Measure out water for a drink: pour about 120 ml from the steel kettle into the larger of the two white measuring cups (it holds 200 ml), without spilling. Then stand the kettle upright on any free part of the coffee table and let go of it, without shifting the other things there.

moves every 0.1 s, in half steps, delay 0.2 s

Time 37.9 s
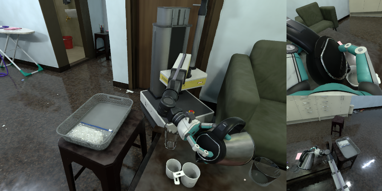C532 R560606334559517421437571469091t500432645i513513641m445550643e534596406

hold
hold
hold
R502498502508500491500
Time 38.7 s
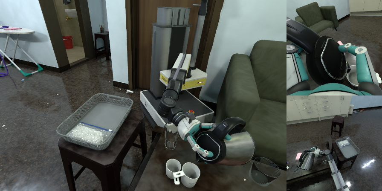C532 R560607334559518421437572470091t500432645i513513641m445550643e534596406

R504502503
R502502502510500492500
hold
hold
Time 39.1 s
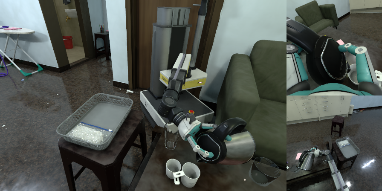C532 R561608334559520422438573472091t500432645i513513641m445550643e535596406

hold
hold
R500496502508500489500
R498496500
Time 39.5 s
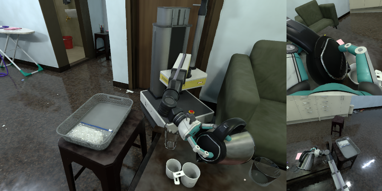C532 R561608334559520422438573472091t500432645i513513641m445550643e535596406

R498496500508500489500
hold
hold
hold
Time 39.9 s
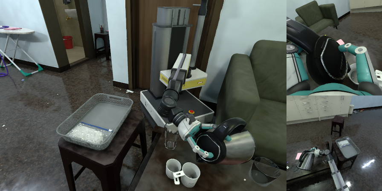C532 R561608334559520422439574473091t500432645i513513641m445550643e534596406

hold
hold
hold
hold
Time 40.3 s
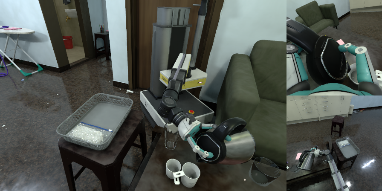C532 R561608334559520422439574473091t500432645i513513641m445550643e534596406

hold
hold
hold
hold
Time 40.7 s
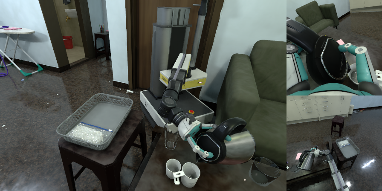C532 R561608334559520422439574473091t500432645i513513641m445550643e534596406

hold
hold
hold
hold
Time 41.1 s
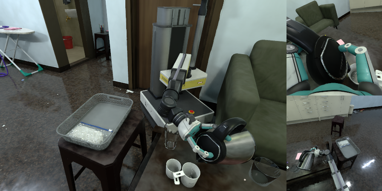C532 R561608334559520422439574473091t500432645i513513641m445550643e534596406

hold
hold
hold
hold
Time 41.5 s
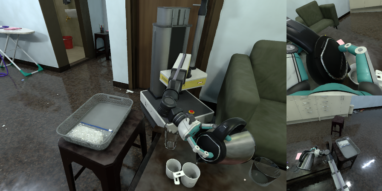C532 R561608334559520422439574473091t500432645i513513641m445550643e534596406

hold
hold
hold
hold
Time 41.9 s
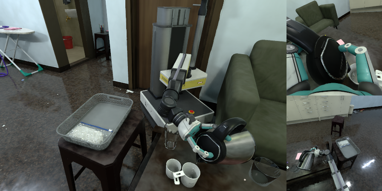C532 R561608334559520422439574473091t500432645i513513641m445550643e534596406

hold
hold
hold
hold
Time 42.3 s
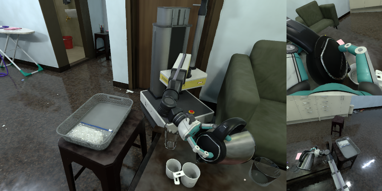C532 R561608334559520422439574473091t500432645i513513641m445550643e534596406

hold
hold
hold
hold
